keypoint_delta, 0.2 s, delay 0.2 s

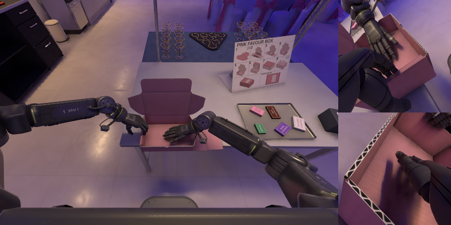R 60 642 299, 0 100 -8, -99 2 14, 25, tips 47 87 63, 22 120 81, 4 130 84, -15 122 82, -33 103 72. L -148 558 300, 1 99 -10, -100 1 -5, 46, tips 12 -11 105, 18 -69 105, 4 -69 106, -11 -69 102, -23 -69 92. Base. Head 0 53. Camera 1415, 0 80 60, 100 0 0

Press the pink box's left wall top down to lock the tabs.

R496509501498497498528500494t501500500i500501500m496481517r501497504 L500481503505499498496499497t500500500i500502500m500504499r501503499l500500500 B500500500
